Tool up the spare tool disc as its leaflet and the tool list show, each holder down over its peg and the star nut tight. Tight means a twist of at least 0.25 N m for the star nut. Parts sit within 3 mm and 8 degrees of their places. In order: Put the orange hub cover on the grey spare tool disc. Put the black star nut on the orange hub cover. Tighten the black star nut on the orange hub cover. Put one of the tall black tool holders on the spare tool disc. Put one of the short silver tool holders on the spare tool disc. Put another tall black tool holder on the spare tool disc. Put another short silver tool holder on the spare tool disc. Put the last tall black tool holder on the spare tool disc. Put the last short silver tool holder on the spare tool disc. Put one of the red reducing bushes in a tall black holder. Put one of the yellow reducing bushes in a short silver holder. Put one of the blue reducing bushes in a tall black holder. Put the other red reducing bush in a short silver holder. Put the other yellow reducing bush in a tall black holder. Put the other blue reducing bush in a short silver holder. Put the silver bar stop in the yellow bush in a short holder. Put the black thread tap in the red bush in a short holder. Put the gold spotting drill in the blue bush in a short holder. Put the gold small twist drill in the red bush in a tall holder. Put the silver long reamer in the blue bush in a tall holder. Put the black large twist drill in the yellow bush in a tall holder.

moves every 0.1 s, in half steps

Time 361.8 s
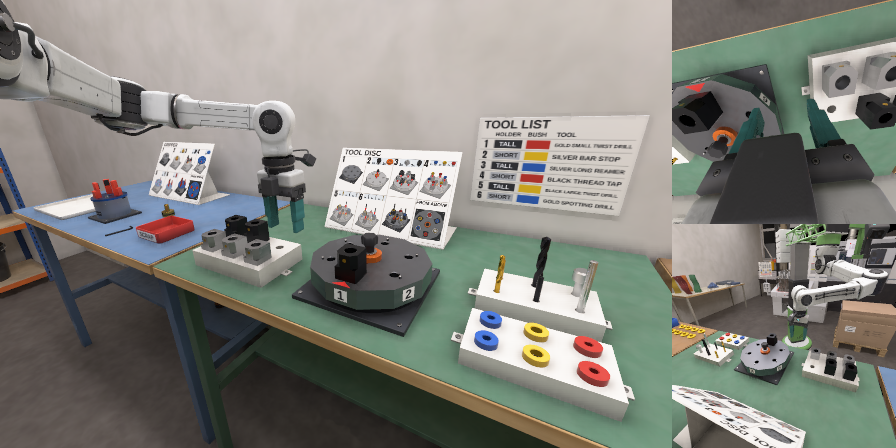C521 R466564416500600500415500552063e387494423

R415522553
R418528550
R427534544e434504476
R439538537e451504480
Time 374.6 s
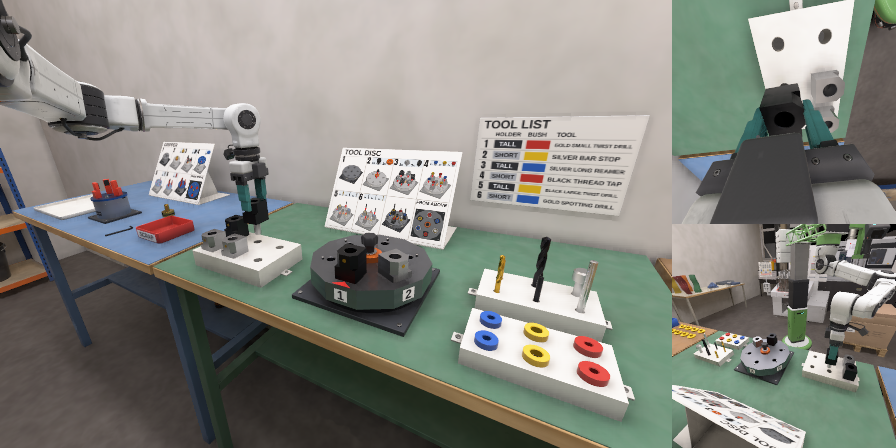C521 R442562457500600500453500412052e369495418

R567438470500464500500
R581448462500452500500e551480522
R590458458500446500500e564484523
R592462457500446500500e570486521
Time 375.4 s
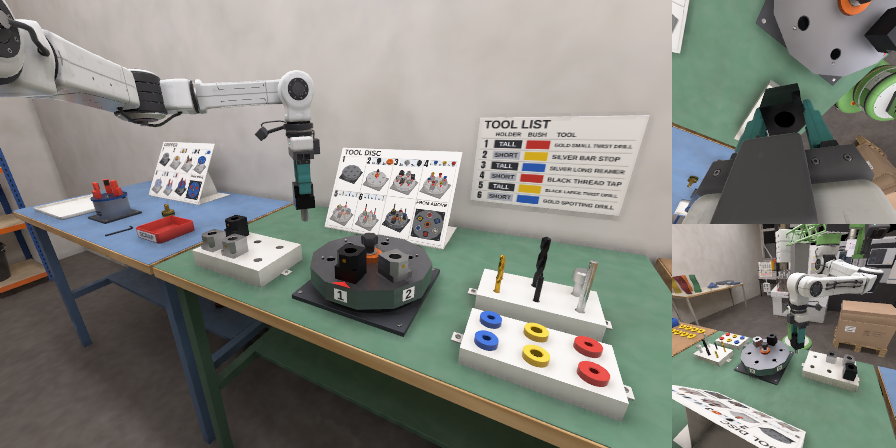C521 R480548439500600500530500405052e397490425

R594478455500444500500e585496502
R594480455500444500500e593494498
R596480456500444500500e589492493
R596482456499442498500e592492488
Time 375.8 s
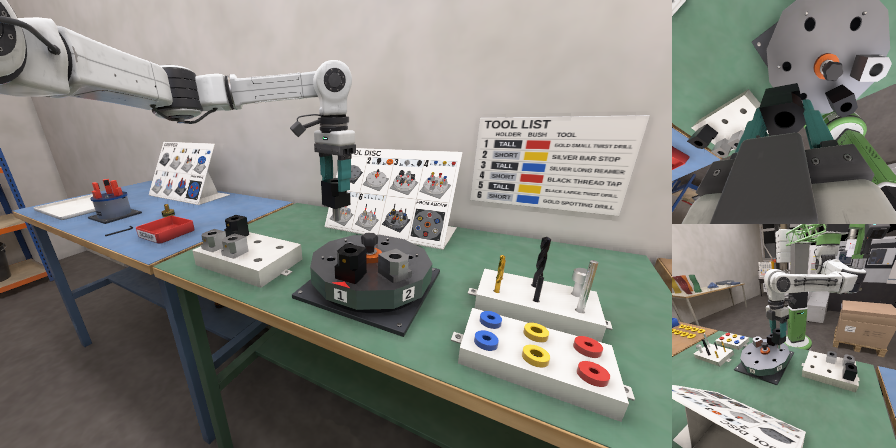C521 R501545430500600500567500425052e416490425

R596486454499442498500e591496482
R596490454500442500500e591498476
R594496455500444500500e594496471
R594504457502444499500e594496465
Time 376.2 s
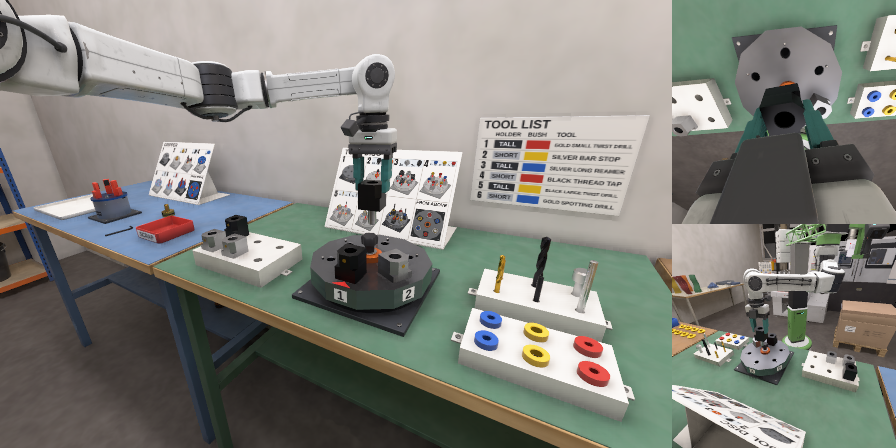C521 R522546420500600499592500460052e437489420

R590516458502446499500e588506458
R584528459500450500500e583512453
R564546469500460500500e567518458
R542556481502472499500e541526467
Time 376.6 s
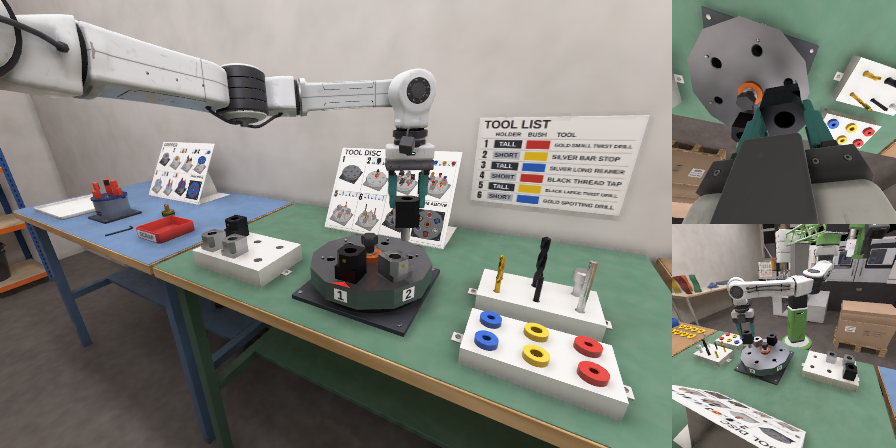C521 R538555413499600500600501493052e455492410

R521550492502486499500e524522479
R508534498500496500500e508516490
R501512502e499510496
R498498501e498500501
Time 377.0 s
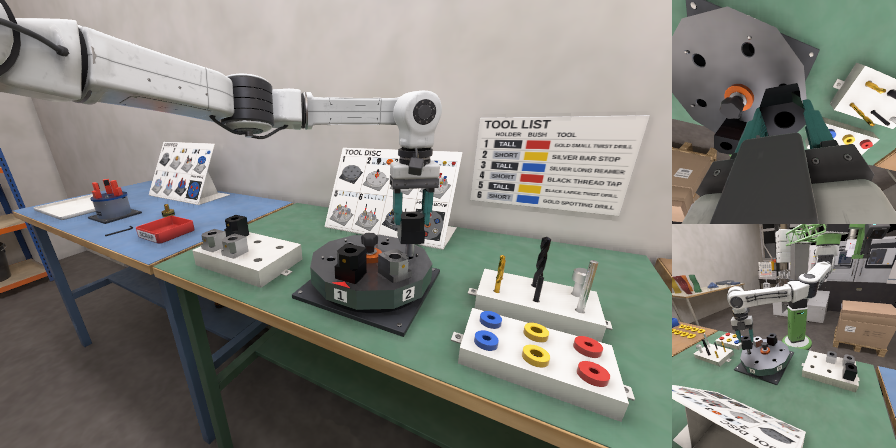C521 R540562412500600500600500497052e458497407

Re499494502
hold
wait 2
R498492499
hold
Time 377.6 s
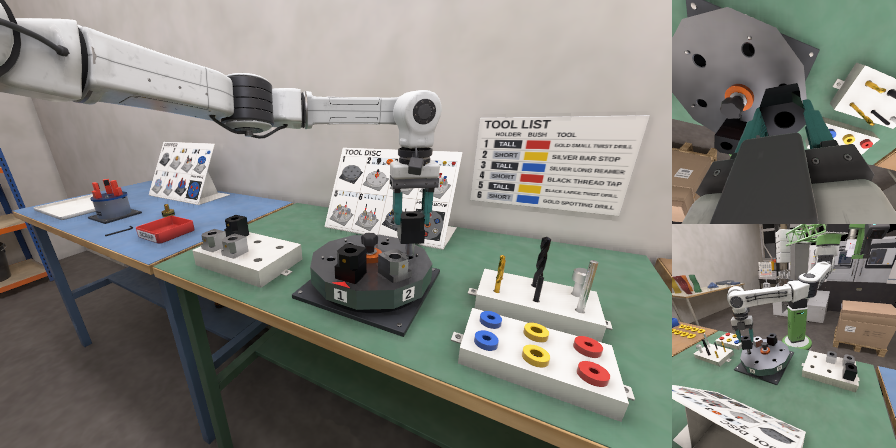C521 R540562412500600500600500497052e458497407

hold
R498494501
hold
hold
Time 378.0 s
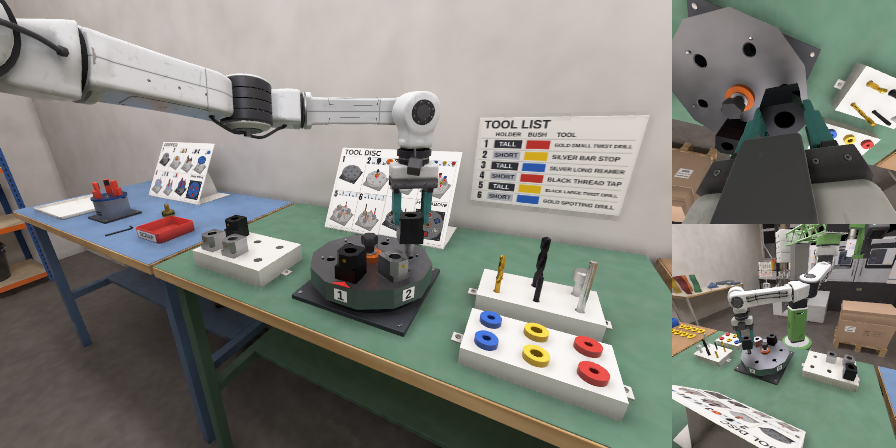C521 R539562412500600500600500497052e457497407

R502498499
R502508501
R501520502
R498528501
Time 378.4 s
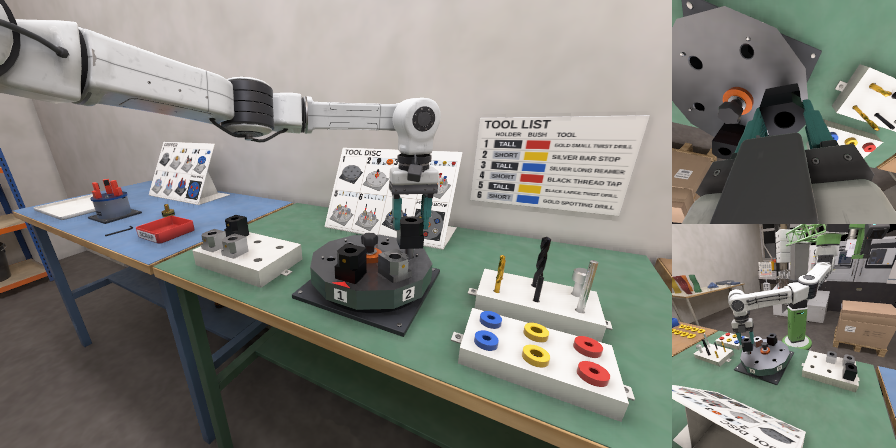C521 R540567412500600500600500497052e458498406

R499530498
R500526500
R500518500
R498516501500498500515
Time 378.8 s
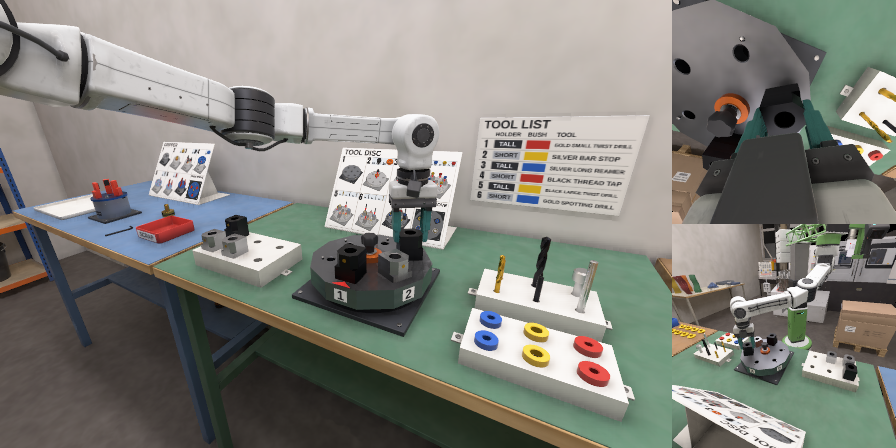C521 R540573412500600500600500497052e458502405

R500506500
R498504501500500500500
Re501494502
hold
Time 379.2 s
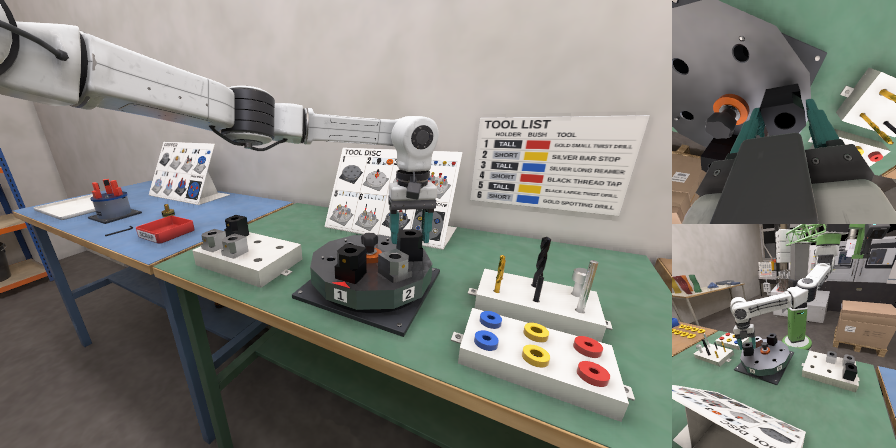C521 R540574412500600500600500498065e458502405

R500500500
hold
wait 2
R498470499
R494442502
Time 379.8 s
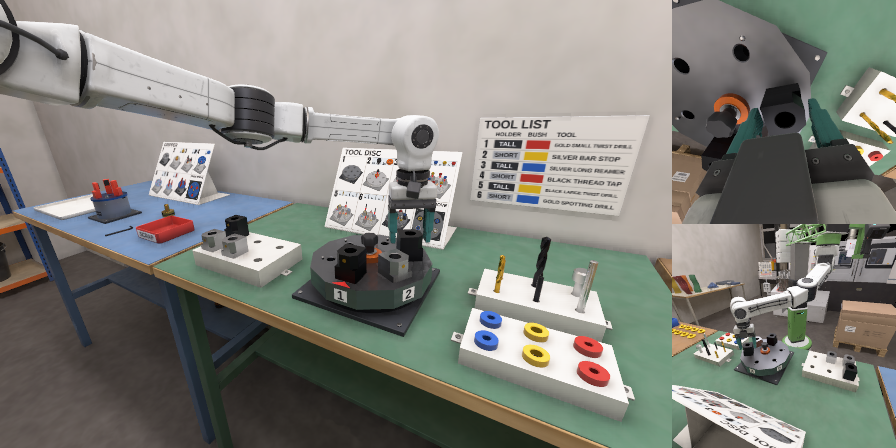C521 R539572412500600500600500498067e458501405

R475432507500504500500
R451440511500508500496
R423456520500510500500
R403472523500512500500e404492552
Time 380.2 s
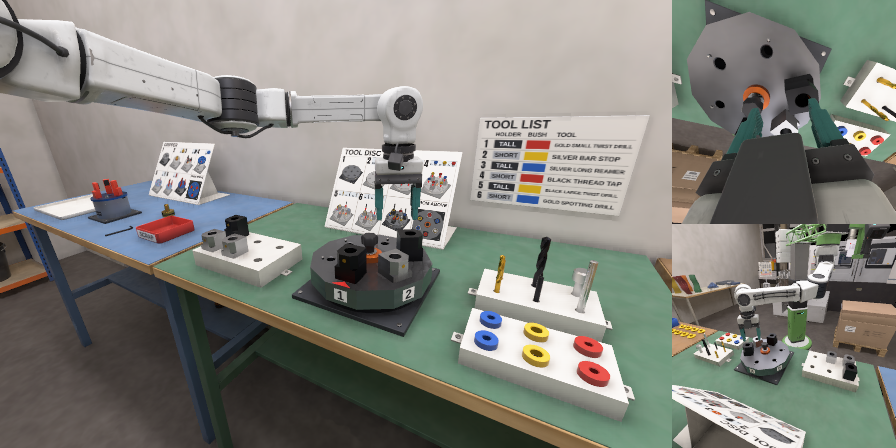C521 R529559415500600500600500493064e447497414

R391486526498514501500e392498547
R389494527499516502500e392502537
R389502527499516502500e394506528
R389506527500514500500e392510520
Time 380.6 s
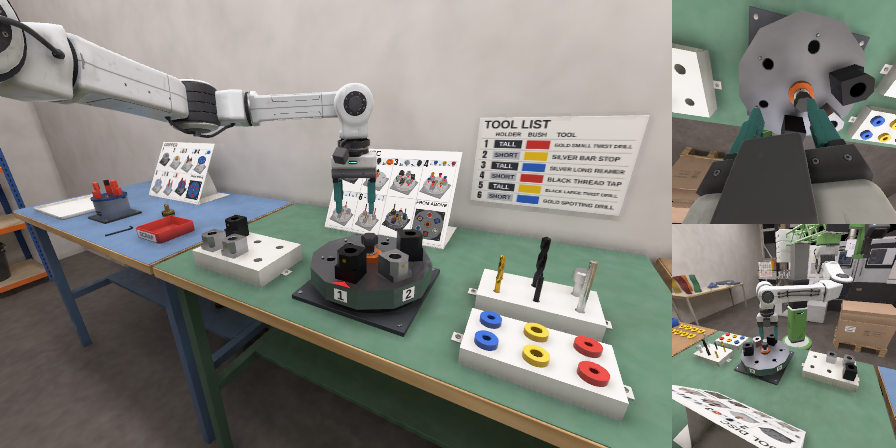C521 R506557421500600500598500482063e423497422

R387510527500514500500e390512512
R389512527499516502500e392506506
R391514526499516502500e392504499
R391514526498514501500e395504492
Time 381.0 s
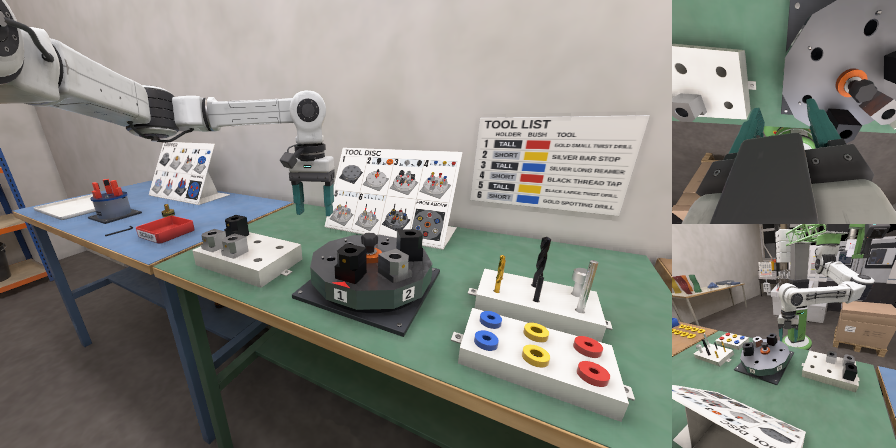C521 R482560427500600500596500471063e399499424

R389514527500514500500e395504486
R391516526501514502500e397504479
R391518526501514502500e402502474
R393520526498514501500e407502469
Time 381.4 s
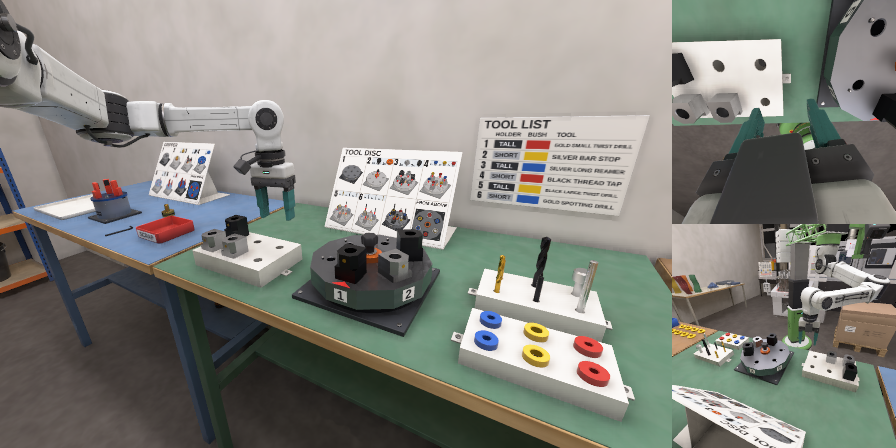C521 R458563432500600500592500461063e377500419

R393524526498514501500e410502464
R395526525501514502500e418502462
R403532523501514502500e428504461
R416536520500512500500e443508463
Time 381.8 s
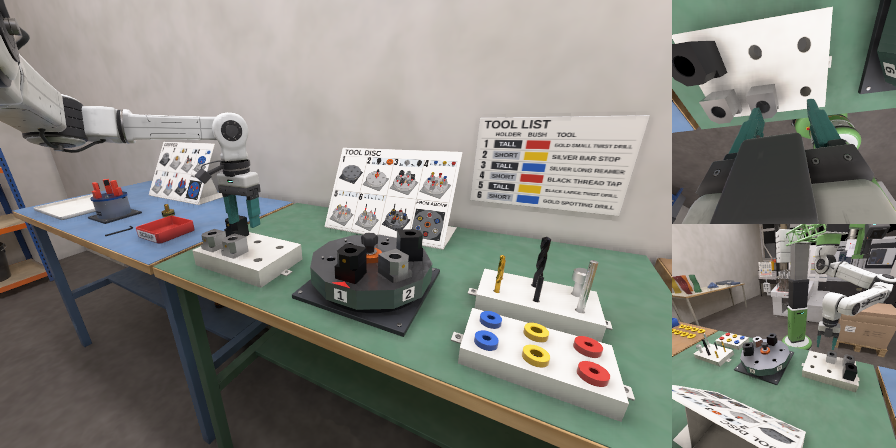C521 R436569438500600500587500451063e358500411

R444538515500508500500e464514472
R471534508e486514485
R490520503e497504497
hold
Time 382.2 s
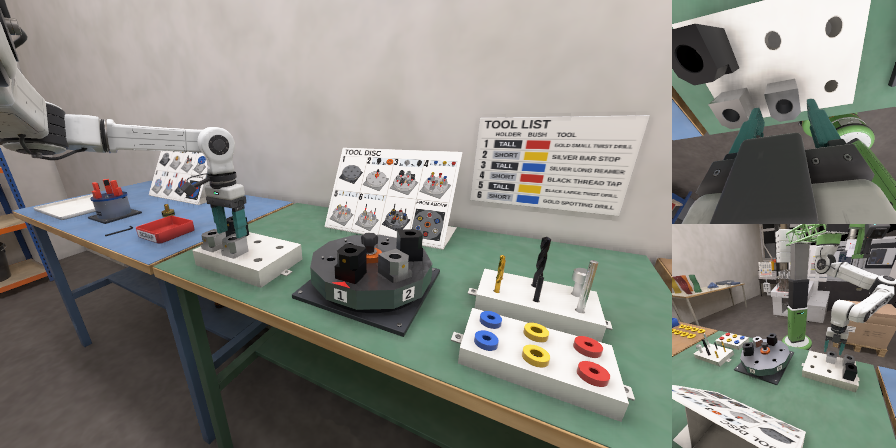C521 R428576440500600500585500448063e353503407

R500500500
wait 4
R502500499
hold
hold
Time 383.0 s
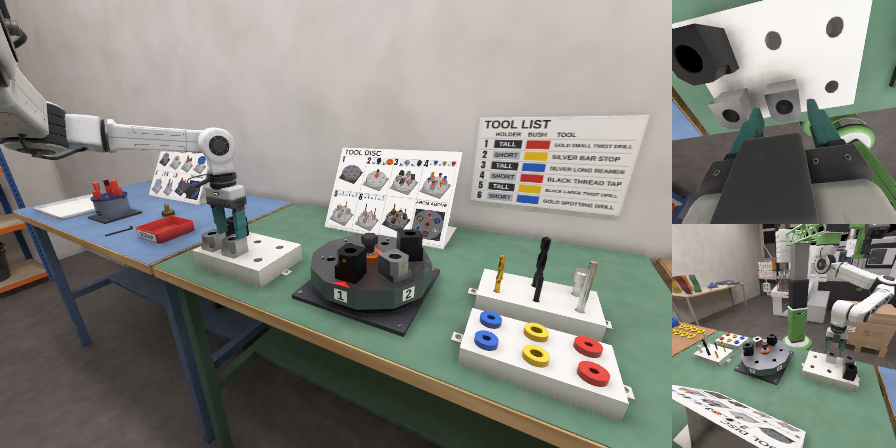C521 R428577440500600500585500448063e354503407

hold
R500516500
R501532498
R501536498
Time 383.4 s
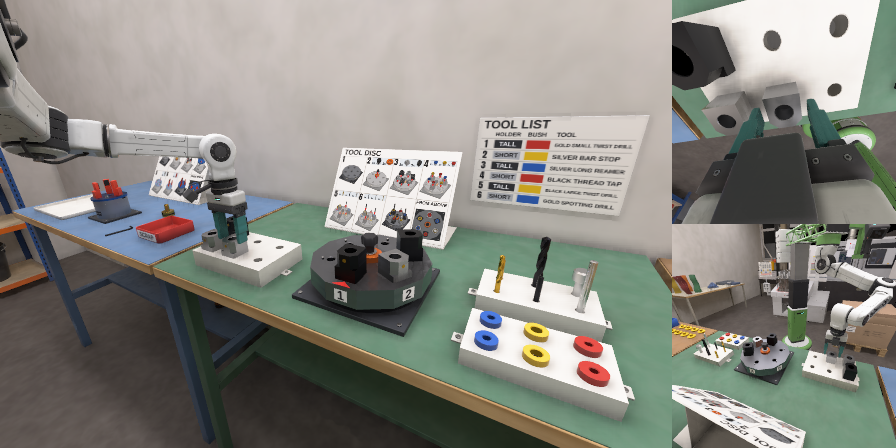C521 R428581440500600500585500448063e354505407

R502528499500500500460
R500516500500500500460
R500504500500500500460
hold
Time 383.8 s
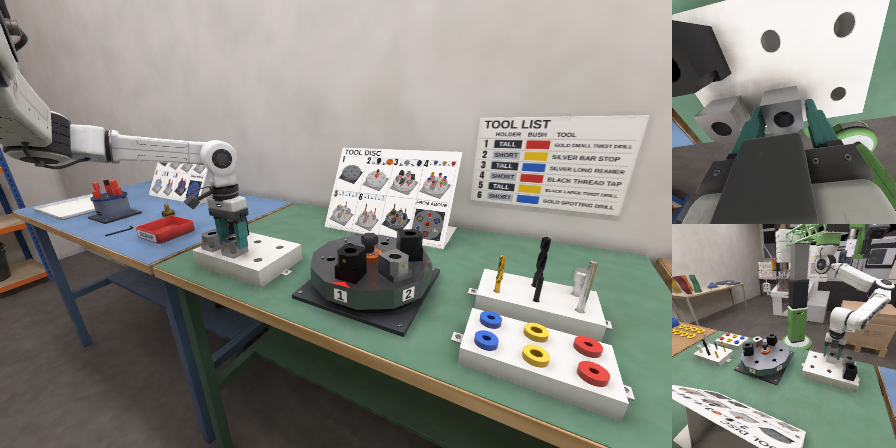C521 R428584440500600500585500448054e355507406

R499498498500500500460
R499500498500500500460
R499500498500500500490
R499500498500500500490
R499496498500500500490
R502474499
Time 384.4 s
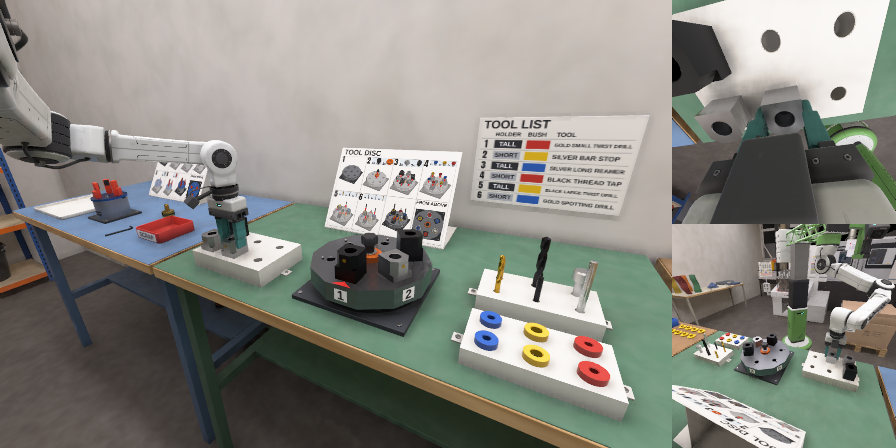C521 R428584440500600500585500448048e355507406

R502448499
R500428500
R504418501500506500500e492456510
R529426499500526500500e512452524
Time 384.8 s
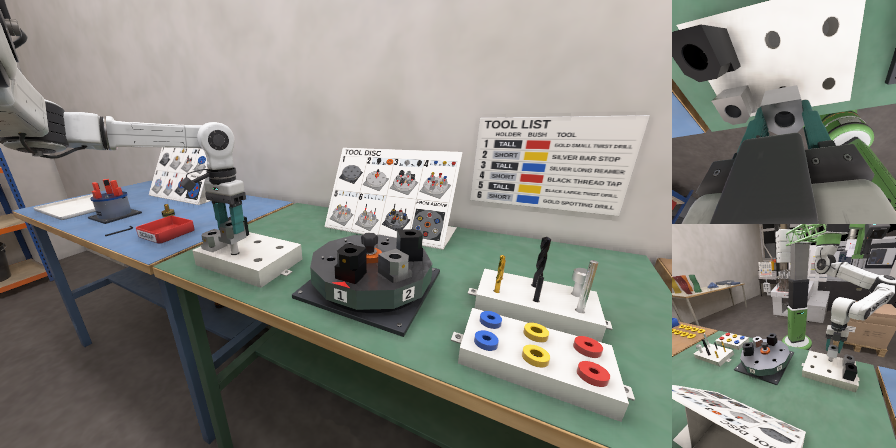C521 R428574440500600500585500447048e353501408

R555440496500548500500e536460534
R579454494500568500500e559468543
R591464493500580500500e574474545
R597472493500586500500e581478543
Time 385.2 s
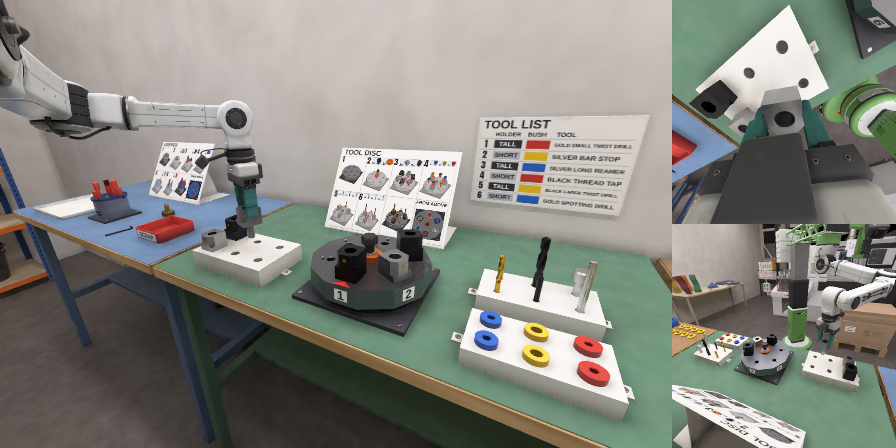C521 R444562439499600500551500414048e365494416

R599476493499588498500e586482537
R599478493501588498500e585480532
R597482491502588499500e588482527
R597484491500588500500e592488521
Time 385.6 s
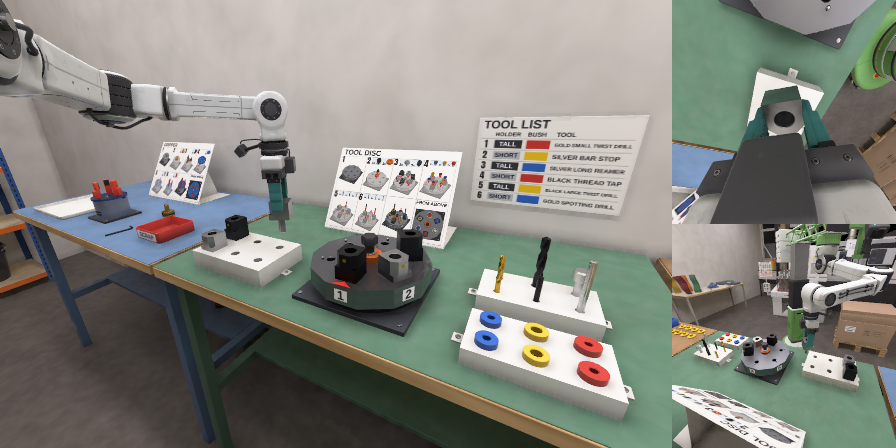C521 R465558437500600500486500401048e384490423

R599484493500588500500e595486516
R599484493499588498500e594486511
R597486491499588498500e592490505
R597490491501588498500e595490500
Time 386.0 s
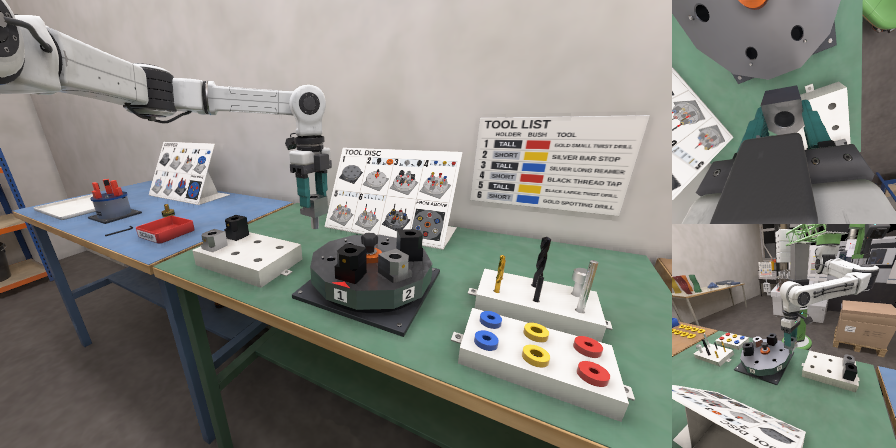C521 R484556436500600499434499425048e405488426

R597490493502588499500e595492494
R597492493502588499500e596496487
R597496491500588500500e598498480
R597502491500588500500e601498474
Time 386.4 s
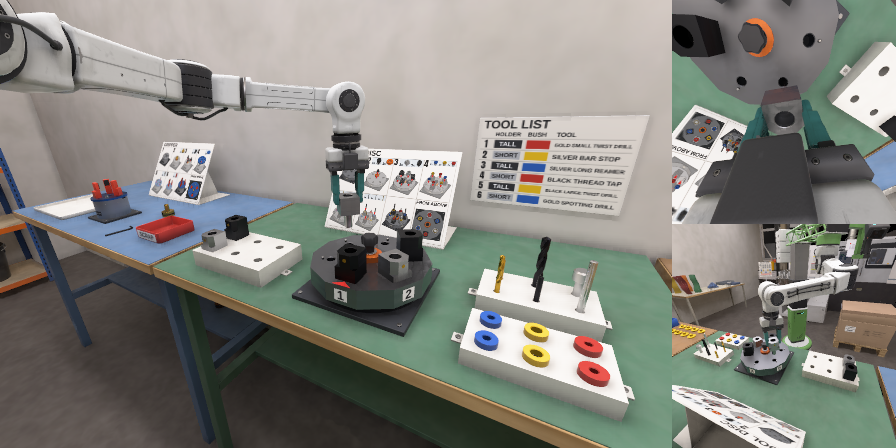C521 R508556434500600500400500490048e427487423

R595508492499586498500e599504468
R585520494499578498500e587514463
R571532496502564499500e581520460
R543538497502538499500e548520471
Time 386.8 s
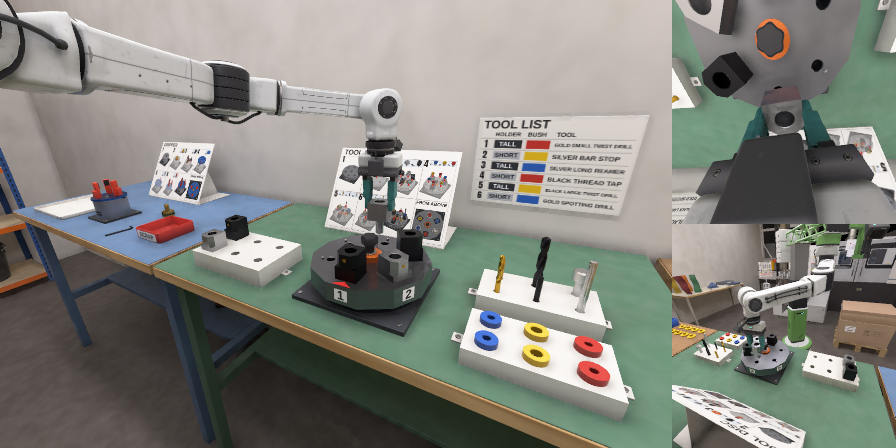C521 R527561432500600500411500546048e447490415

R516532498502516499500e521514486
R499518502
hold
hold
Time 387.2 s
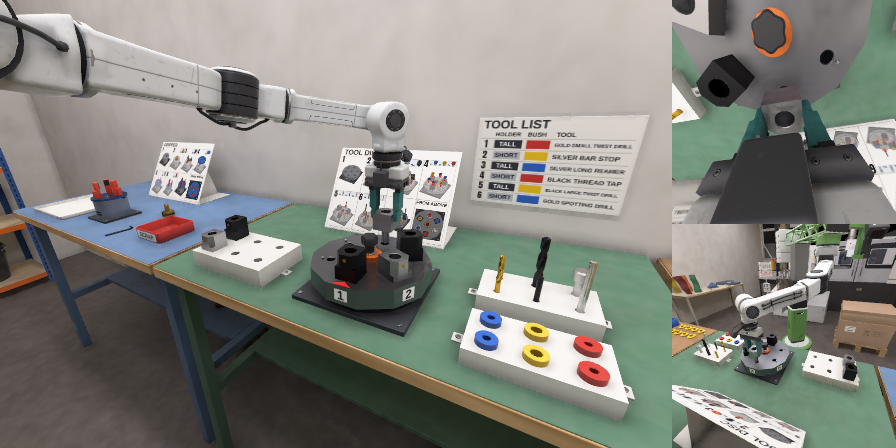C521 R529566432500600500415500552048e450493413

hold
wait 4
R498502501
R498512499
R499522498
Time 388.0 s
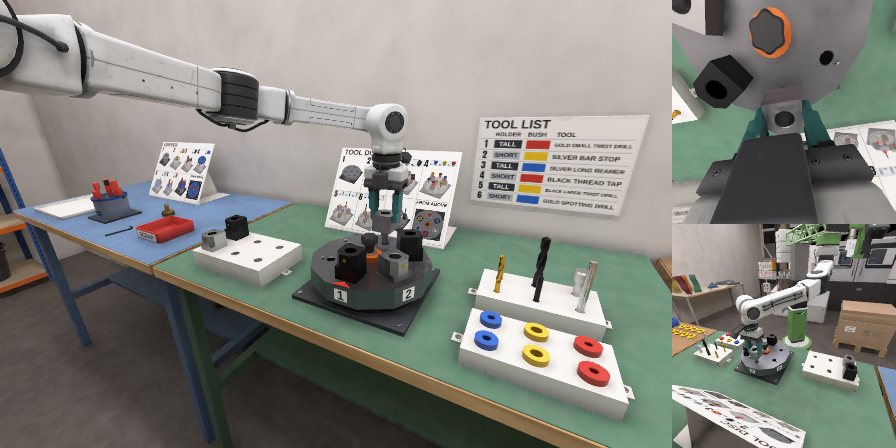C521 R528568432500600500415500552048e450494413

R500530500
R498532501
R498528501
R500520500500500500500
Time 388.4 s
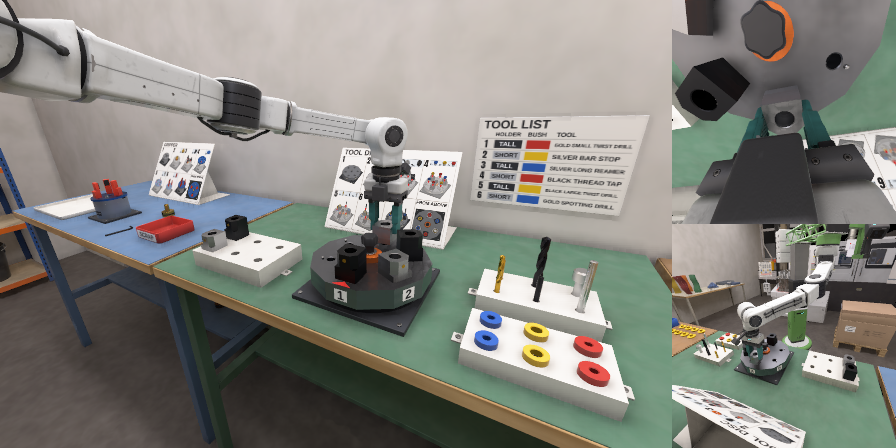C521 R528576432500600500415500552048e451498411

R500516500500500500515
R500506500
hold
hold
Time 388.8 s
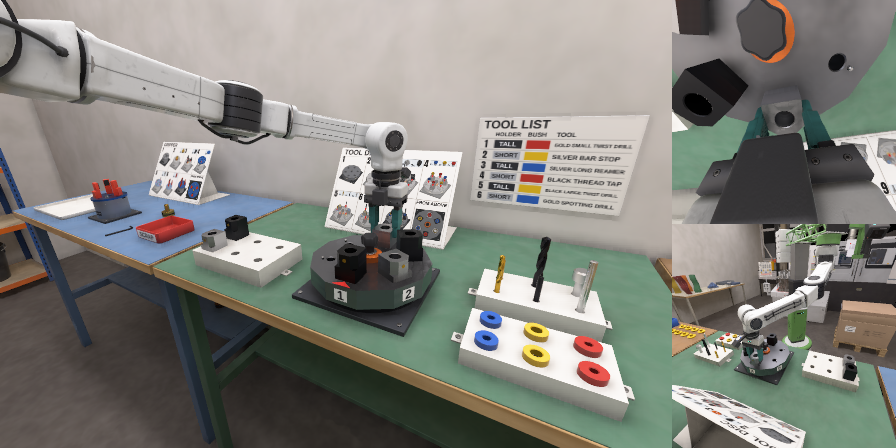C521 R529577432500600500415500552048e451499411

hold
R498502499
hold
hold
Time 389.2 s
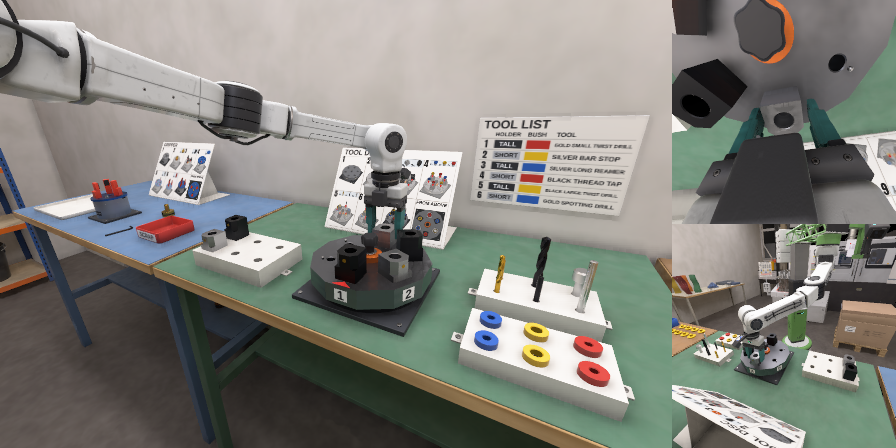C521 R528578432500600500415500552063e451499411

hold
hold
hold
R501500498
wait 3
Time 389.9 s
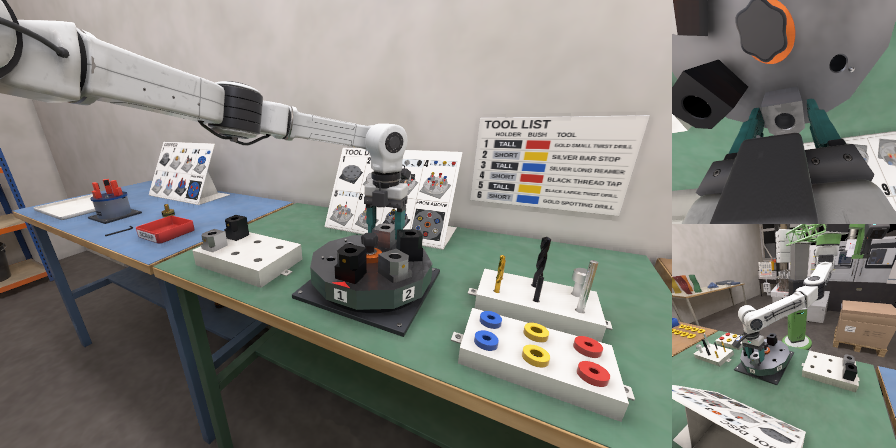C521 R529578432500600500415500552063e451499411

R498472501
R494444502500496500500
R477430508500480500500e470458528
R455436516500462500500e448458536
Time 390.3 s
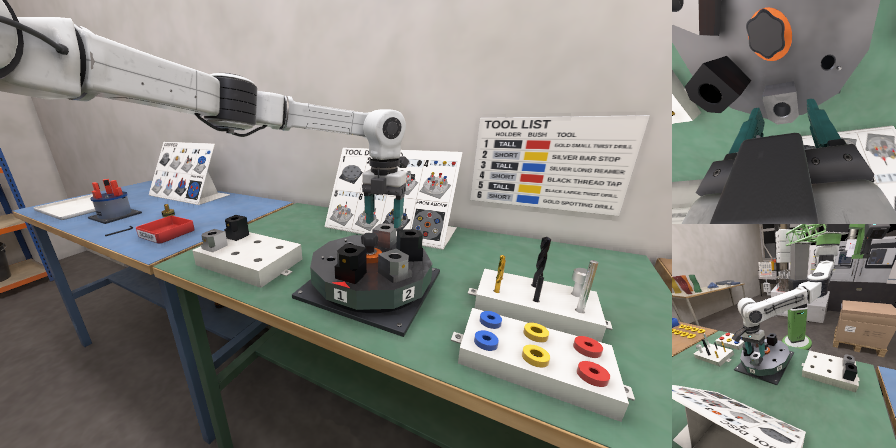C521 R526569433500600500412500547063e447494414

R429448527500440500500e422470541
R407464531498422501500e405482541
R398478535498414501500e398490535
R394486536498412501500e396492527
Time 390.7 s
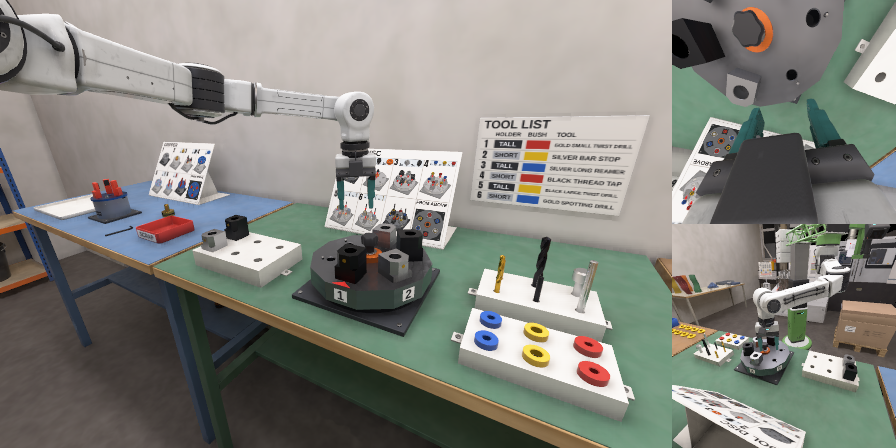C521 R508560439500600500400500495063e428489423

R394492536498412501500
R394498536501410502500
R396502536501410502500
R396502536498412501500e409504501
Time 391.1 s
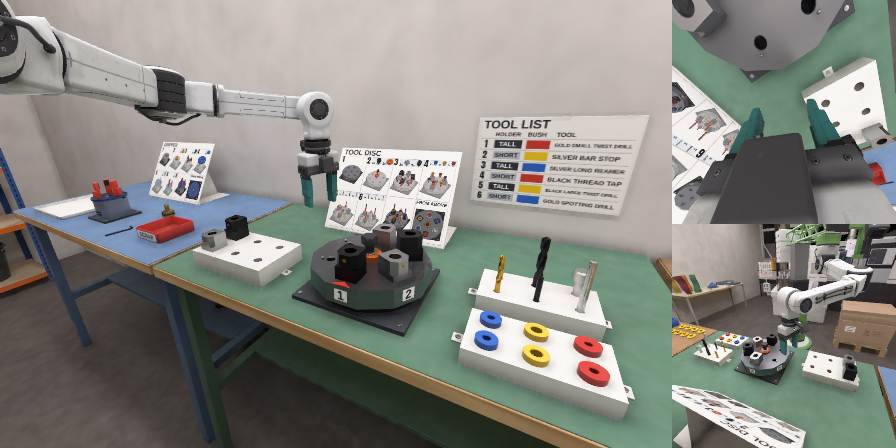C521 R485559447500600501425501434063e406490426

R394504536498412501500e410498497
R394504536500412500500
R396506536500412500500
R396508536500412500500e421506483
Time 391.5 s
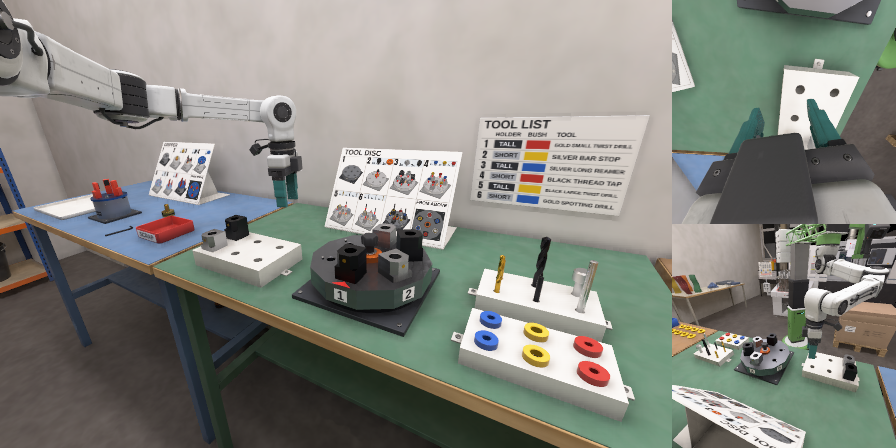C521 R462561455501600500482500402063e386491424

R396510536501412502500e427506480
R396512536499412502500e430506477
R396516536498412501500e436512476
R398520535500414500500e439516473
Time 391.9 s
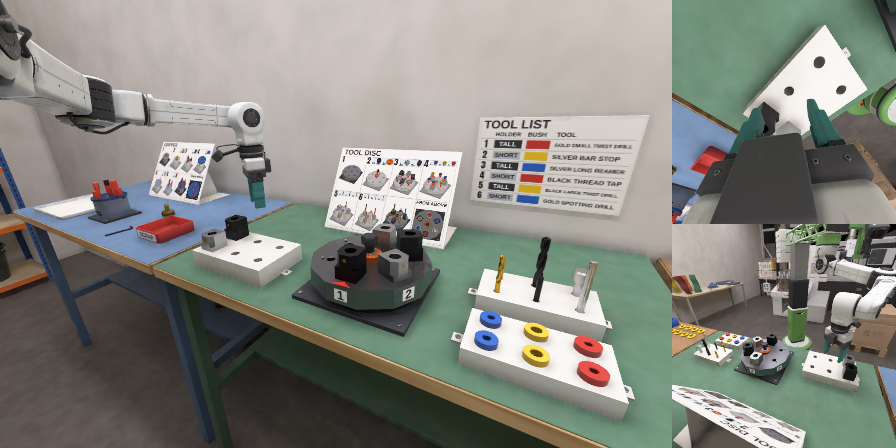C521 R439563463500600500547500412063e370493419

R407526531500422500500e450518474
R418532528500432500500e463520479
R445534519501454502500e480516487
R471532510501476502500
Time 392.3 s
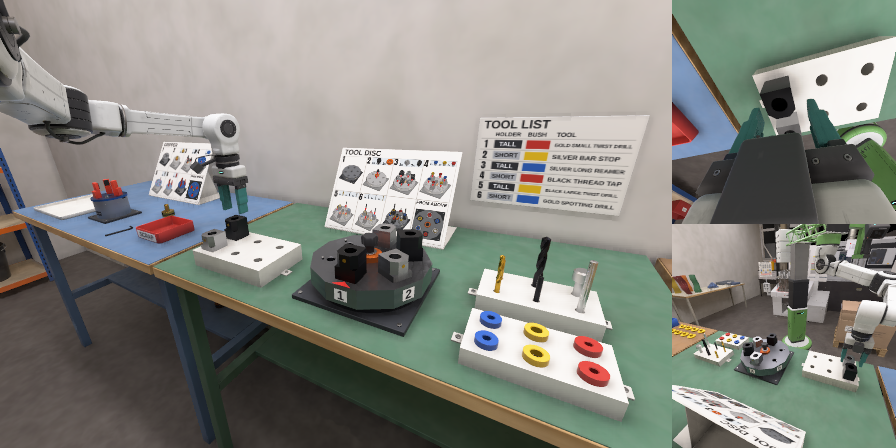C521 R422570469500600500583500444063e362497414

R490518503
R498506501
hold
R502500499500500500500
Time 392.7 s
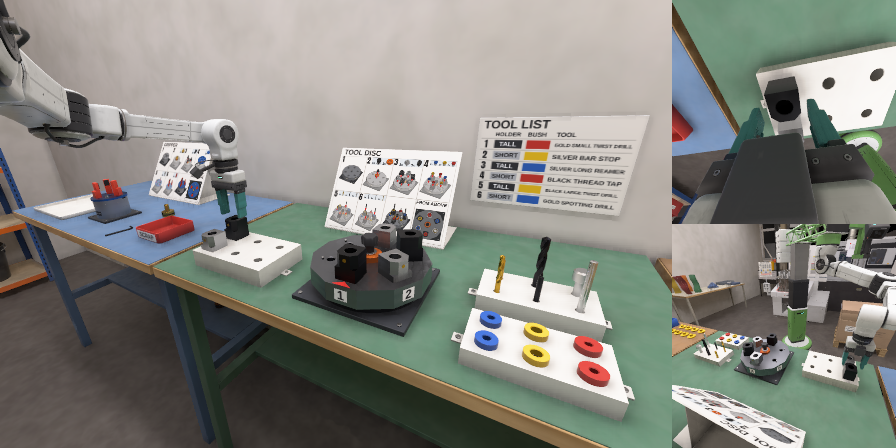C521 R421573469500600500585500448063e362498414

R499502498
R500516500
R500530500
R502534499
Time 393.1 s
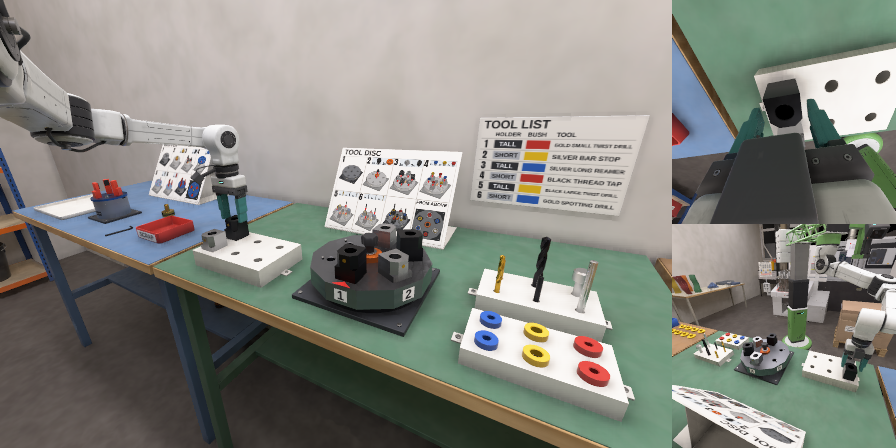C521 R421577469500600500585500448063e363500413

R502528499500500500460
R502516499500500500460
R500504500502500499460
hold
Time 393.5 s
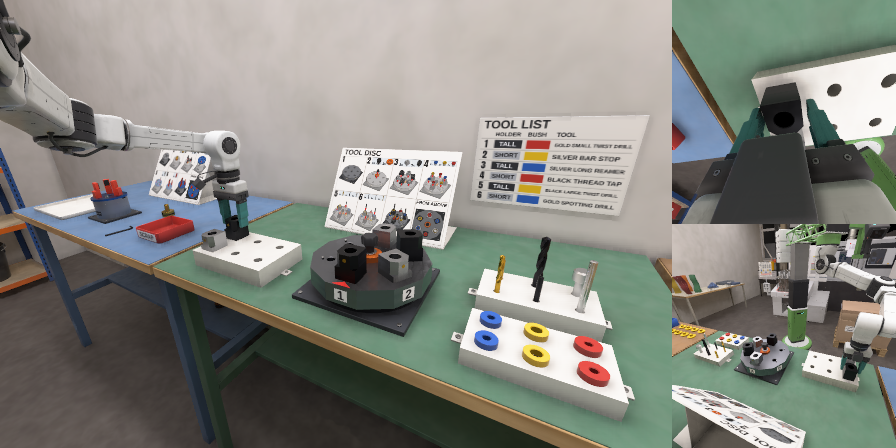C521 R421580469500600500585500448057e363502413

R499500498500500500460
R500500500500500500460
R500500500500500500490
R500500500500500500490
R500496500500500500490
R500474500
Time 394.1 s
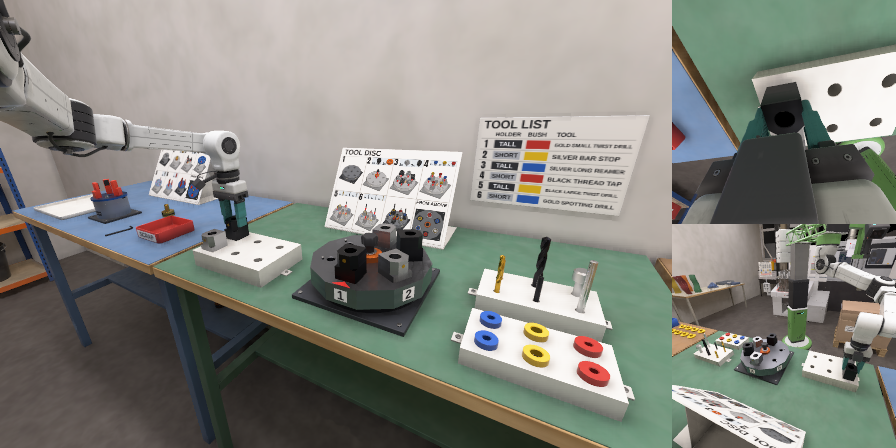C521 R421580469500600500585500448048e363502413

R502450499
R502426499e489458507
R504416499500502500500e489452507
R520422491500516500500e498460509
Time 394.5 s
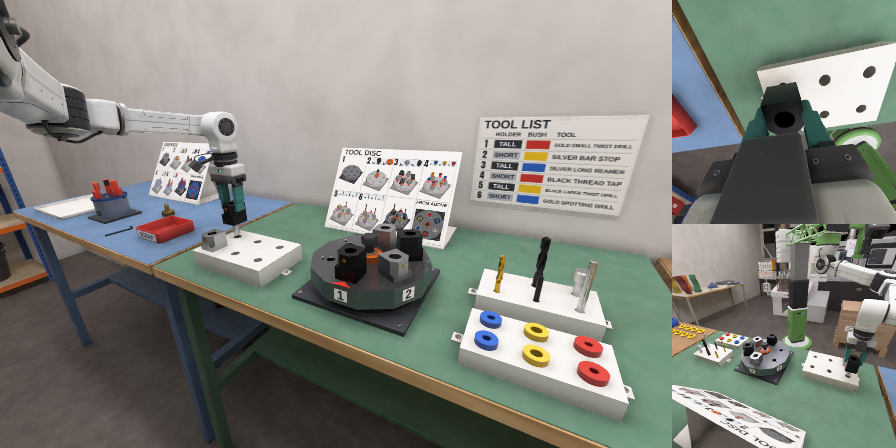C521 R421566469500600500584500446048e361496414

R543434483500530500500e512466513
R569448472500546500500e528472520
R584458464500560500500e539476523
R595468459499566498500e547486523
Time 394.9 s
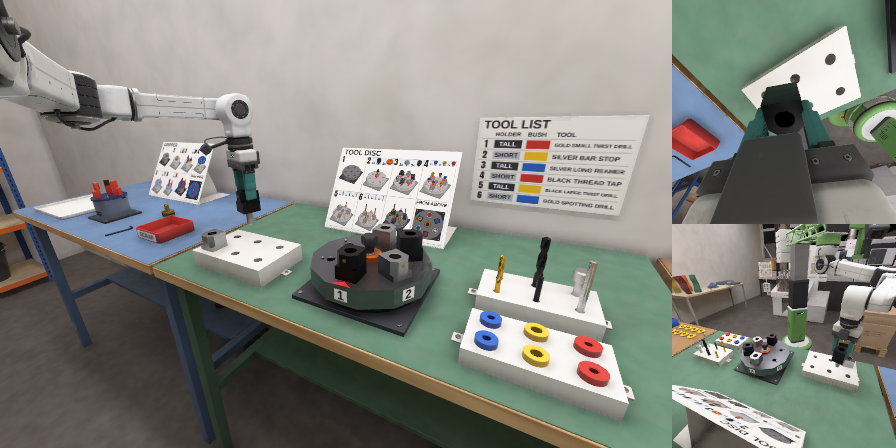C521 R437557462500600500558500419048e367490418

R595472461499566498500e554486523
R597476458500568500500e557486522
R597478458500568500500e566488522
R597480458500568500500e572488521
